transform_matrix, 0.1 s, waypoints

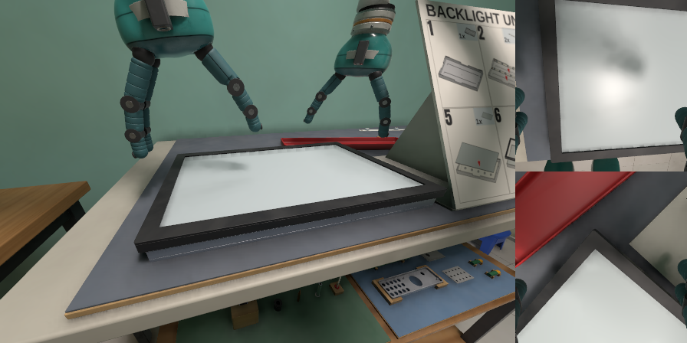R 507 -292 914, 3 7 -100, -72 -69 -7, 126, tips 0 -75 145, 12 74 147, -12 74 147. L 431 -5 927, 0 -15 -99, -1 -99 15, 126, tips 0 75 145, 12 -74 147, -12 -74 147. Base. Head -14 26. Camera 190 -23 979, 87 -22 -44, -25 -97 0
right matrix: 0.691 -0.722 0.031 0.507 -0.722 -0.689 0.065 -0.292 -0.026 -0.067 -0.997 0.914; gripper: 0.126; thumb: 0.000 -0.075 0.145; index: 0.012 0.074 0.147; middle: -0.012 0.074 0.147
left matrix: 1.000 -0.009 0.003 0.431 -0.008 -0.989 -0.147 -0.005 0.004 0.147 -0.989 0.927; gripper: 0.126; thumb: 0.000 0.075 0.145; index: 0.012 -0.074 0.147; middle: -0.012 -0.074 0.147
base: 0.000 0.000 0.000
head: -0.249 0.452

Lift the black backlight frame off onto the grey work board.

right matrix: 0.953 -0.302 0.008 0.459 -0.301 -0.947 0.111 -0.260 -0.026 -0.109 -0.994 0.921; thumb: 0.000 -0.076 0.145; index: 0.012 0.074 0.146; middle: -0.012 0.074 0.146
left matrix: 1.000 -0.010 0.008 0.431 -0.009 -0.990 -0.138 -0.004 0.009 0.138 -0.990 0.927
base: 0.000 0.000 0.001
head: -0.243 0.449
